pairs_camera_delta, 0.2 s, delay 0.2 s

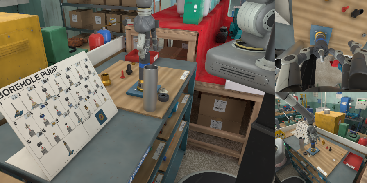R 33 -183 1048, 2 87 49, 29 -48 83, 49, tips 0 -37 176, 30 95 176, 0 35 178, -30 94 176. Base. Camera 546, 0 -88 -47

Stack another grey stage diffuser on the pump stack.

position x=+7 y=-39 z=-14 rotation rx=+0.0 ry=+0.1 rz=+0.0 grip=+15 thumb thumb_x=+0 thumb_y=-8 thumb_z=+0 index index_x=+0 index_y=+17 index_z=-9 middle middle_x=+0 middle_y=+8 middle_z=+0 ring ring_x=+0 ring_y=+19 ring_z=-10 | base forward=+0 left=+0 turn_left=+0.0
